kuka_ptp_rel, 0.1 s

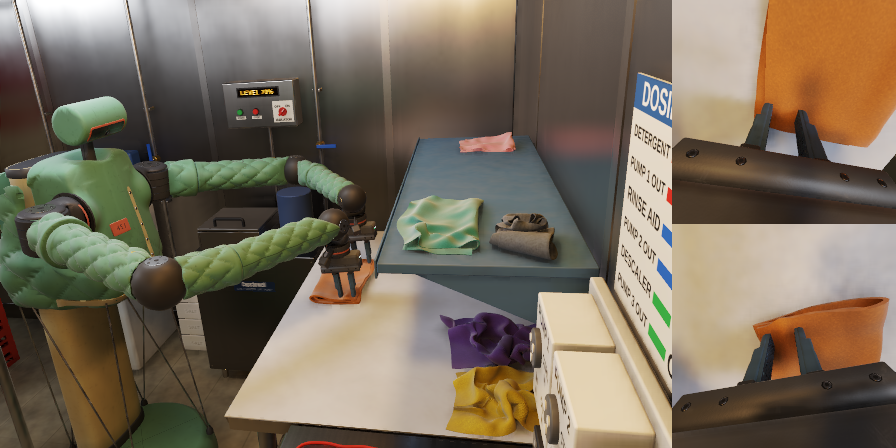R joints 88 26 -90 89 -98 85 -30, 867 -13 926, 11 1 -99, -99 -6 -11, 27. L joints 83 43 -84 96 80 -88 -35, 855 216 927, 11 1 -99, -99 -5 -11, 29. Torso joints 623. Base. Camera 1306 -1340 1646, -30 89 -34, 95 30 -8

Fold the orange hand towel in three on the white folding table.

R: PTP_REL {A1 0.09, A2 0.19, A3 -0.16, A4 0.68, A5 -1.25, A6 -0.62, A7 0.65}
R: GRIP(31.8)
L: PTP_REL {A1 -0.11, A2 0.40, A3 0.06, A4 0.78, A5 -1.28, A6 0.96, A7 0.51}
L: GRIP(29.5)
